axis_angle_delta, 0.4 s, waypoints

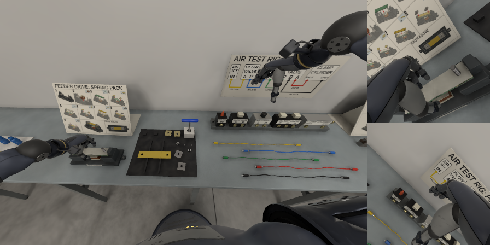R 467 -380 357, 0 0 -100, 100 0 0, 96, tips 15 -12 123, 21 106 124, 4 106 125, -13 107 122, -28 104 102. L 504 387 75, 2 0 -100, -98 19 -2, 32, tips 15 -14 125, 14 -79 125, 6 -44 72, -10 -41 63, -22 -39 56. Base. Camera 127 -14 620, 65 -12 -75, -18 -98 0

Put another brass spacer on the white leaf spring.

right thumb: 0.0 0.0 0.0
left position: 0.0 0.0 0.4; gripper: 3.2; thumb: 0.0 0.0 0.0; index: 0.0 0.0 0.0; middle: 0.0 0.0 0.2; ring: 0.0 0.1 0.3; little: 0.0 0.0 0.3
base: 0.0 0.0 0.0
